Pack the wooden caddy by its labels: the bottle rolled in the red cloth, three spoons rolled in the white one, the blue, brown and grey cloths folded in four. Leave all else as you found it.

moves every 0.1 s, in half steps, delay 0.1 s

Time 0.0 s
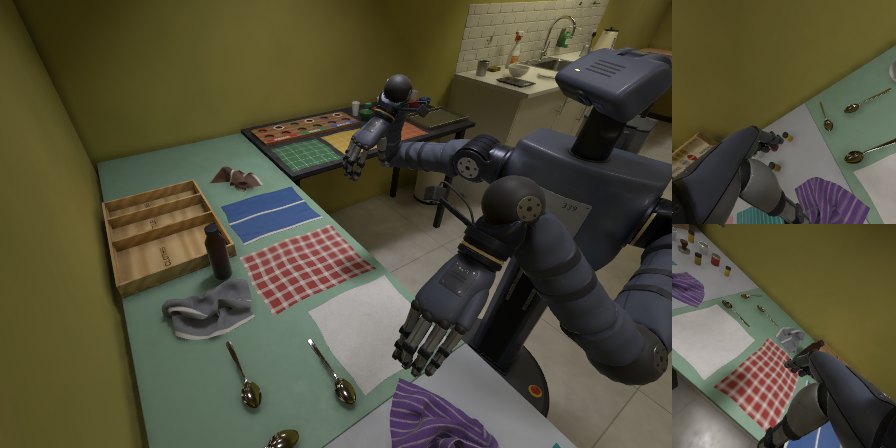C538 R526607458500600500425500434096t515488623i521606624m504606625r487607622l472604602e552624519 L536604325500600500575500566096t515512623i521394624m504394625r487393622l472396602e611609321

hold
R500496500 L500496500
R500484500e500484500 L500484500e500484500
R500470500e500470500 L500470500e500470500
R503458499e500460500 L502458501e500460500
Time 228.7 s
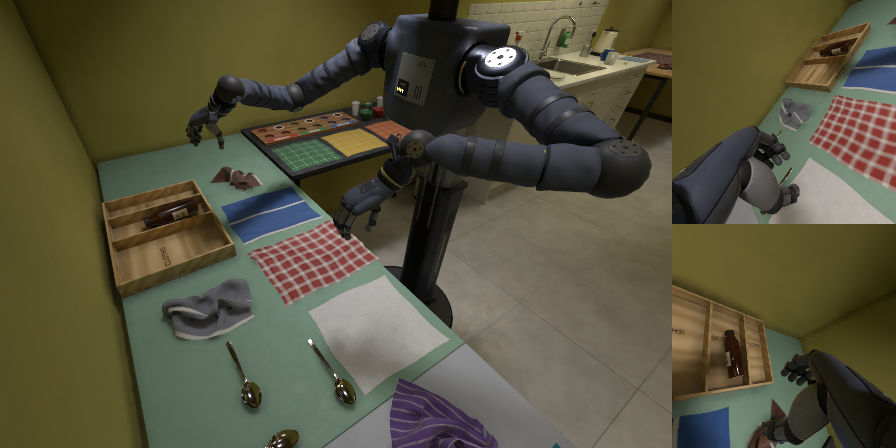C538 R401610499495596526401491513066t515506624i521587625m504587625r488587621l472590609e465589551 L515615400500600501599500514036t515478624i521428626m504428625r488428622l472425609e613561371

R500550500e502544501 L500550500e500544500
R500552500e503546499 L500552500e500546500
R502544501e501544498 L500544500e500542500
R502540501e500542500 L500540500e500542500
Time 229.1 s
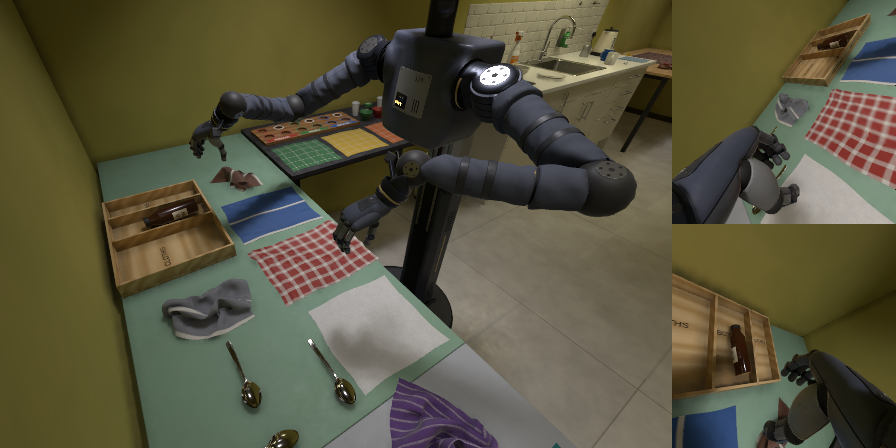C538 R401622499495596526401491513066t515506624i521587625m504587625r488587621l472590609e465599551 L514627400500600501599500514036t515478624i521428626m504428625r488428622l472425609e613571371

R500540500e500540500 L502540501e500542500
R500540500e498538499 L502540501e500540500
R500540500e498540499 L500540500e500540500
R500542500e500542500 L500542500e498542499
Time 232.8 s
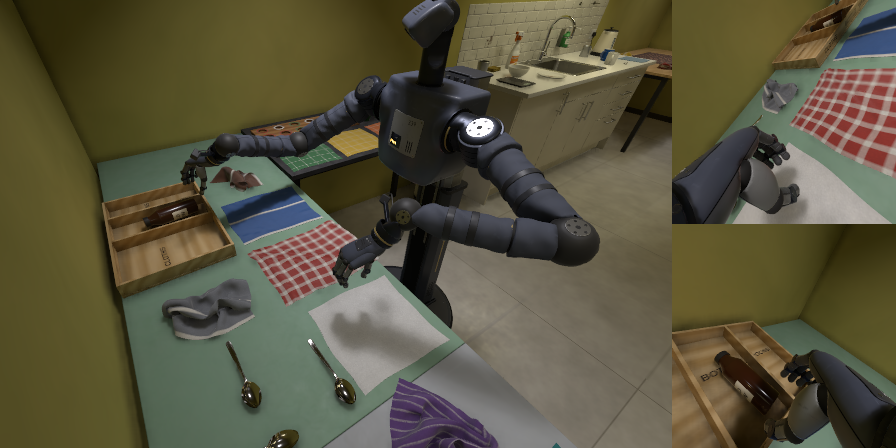C538 R378648499468593484420482557062t515508624i521585625m504586625r488586621l472588609e468631548 L515652400500600501599500514036t515478624i521428626m504428625r488428622l472425609e613598371

R471508496477518513500
R471508494476518515500
R474510493476520515500
R474510493476518515500
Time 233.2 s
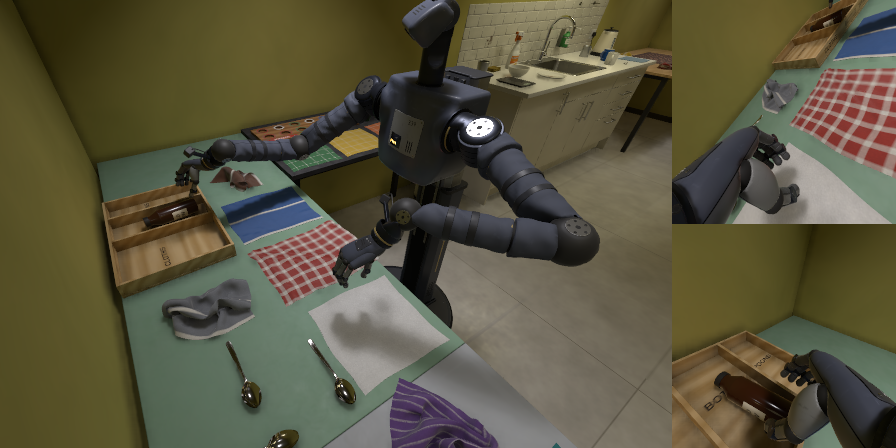C538 R371650497456586473430486570062t515508624i521585625m504586625r488586621l472588609e469633544 L515652400500600501599500514036t515478624i521428626m504428625r488428622l472425609e613598371

R473510491477516513500e500498482
R474514489481514510500
R476526490489510508500
R480540492496504503500
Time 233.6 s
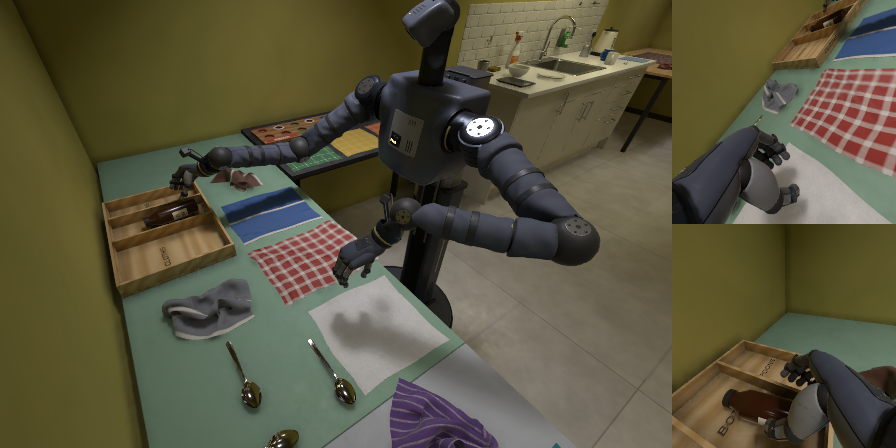C538 R365652495445577466440492580062t515508624i521585625m504586625r488586621l472588609e469632539 L515652400500600501599500514036t515478624i521428626m504428625r488428622l472425609e613598371

R486536493
R491524495
R496512498
hold
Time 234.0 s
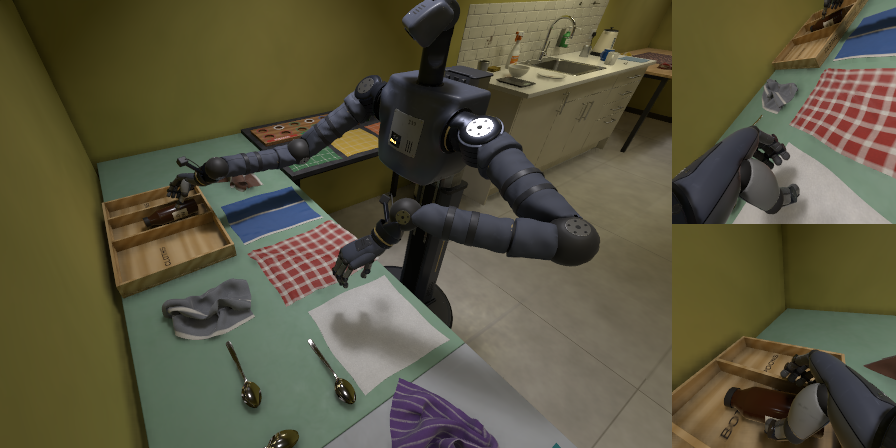C538 R362659493445576467441492580062t515508624i521585625m504586625r488586621l472588609e469632536 L515652400500600501599500514036t515478624i521428626m504428625r488428622l472425609e613598371

hold
R500502500
R498504499500502500500
R499506497500504500500
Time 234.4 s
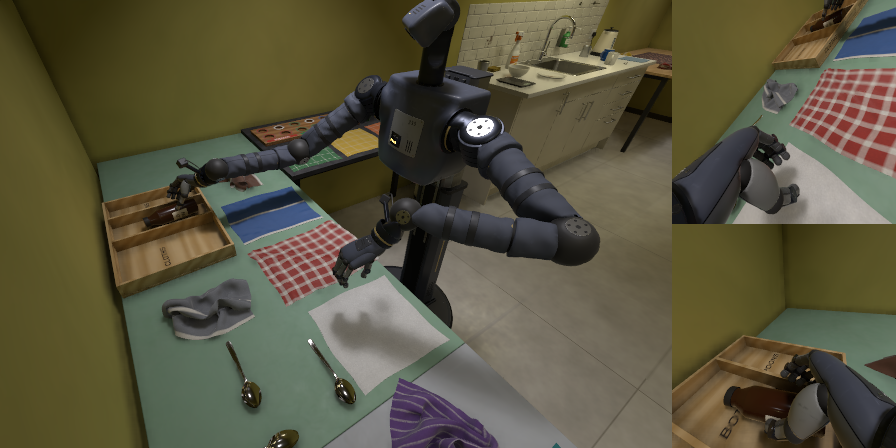C538 R361660493444576467441492580062t515508624i521585625m504586625r488586621l472588609e469632536 L515652400500600501599500513036t515478624i521428626m504428625r488428622l472425609e613598371

R500510496500506500500
R500510496500506500500
R500508496500506500500
R501506494500506500500
